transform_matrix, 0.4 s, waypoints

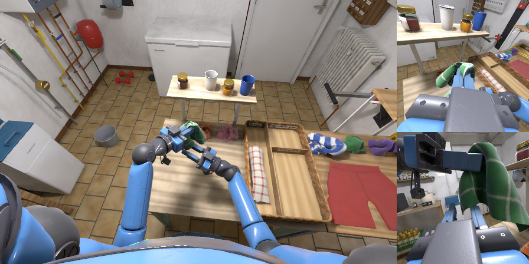R 479 95 267, 33 91 26, 94 -34 0, 34. L 518 84 353, 77 -54 -34, -58 -82 0, 6. Base. Head 6 54. Camera 103 7 918, 58 6 -81, 10 -99 0
right matrix: -0.088 0.939 0.331 0.479 -0.242 -0.343 0.908 0.095 0.966 0.000 0.257 0.267; gripper: 0.034
left matrix: 0.277 -0.578 0.768 0.518 -0.196 -0.816 -0.544 0.084 0.941 0.000 -0.339 0.353; gripper: 0.006
base: 0.000 0.000 0.000
head: 0.100 0.946

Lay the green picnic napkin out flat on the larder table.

right matrix: -0.088 0.939 0.331 0.480 -0.241 -0.343 0.908 0.097 0.966 0.000 0.257 0.267
left matrix: 0.277 -0.578 0.768 0.518 -0.196 -0.816 -0.543 0.084 0.941 0.000 -0.339 0.353; gripper: 0.002
